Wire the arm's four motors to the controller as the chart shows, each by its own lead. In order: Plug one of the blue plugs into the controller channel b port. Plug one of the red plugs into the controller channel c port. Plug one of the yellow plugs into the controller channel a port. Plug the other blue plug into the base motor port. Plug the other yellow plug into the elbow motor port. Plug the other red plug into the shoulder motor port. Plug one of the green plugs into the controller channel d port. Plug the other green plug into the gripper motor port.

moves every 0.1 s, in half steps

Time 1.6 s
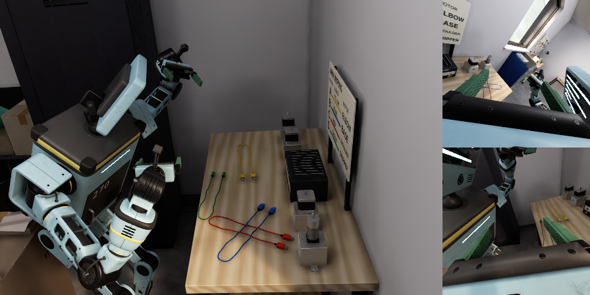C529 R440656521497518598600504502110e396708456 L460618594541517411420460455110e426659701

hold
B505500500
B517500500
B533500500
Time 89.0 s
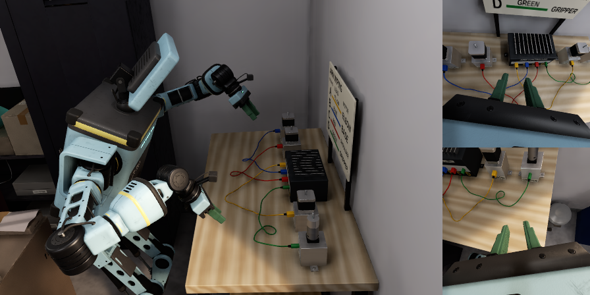C529 R487689485554582519533500405030e399660427 L524670620558579480469499405034e463661693

hold
hold
hold
hold
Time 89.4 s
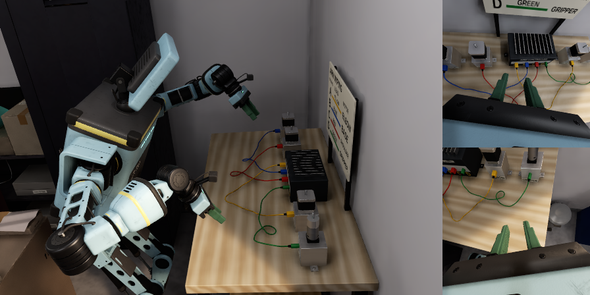C529 R487689485554582519533500405030e399660427 L524670620558579480469499405034e463661693

done
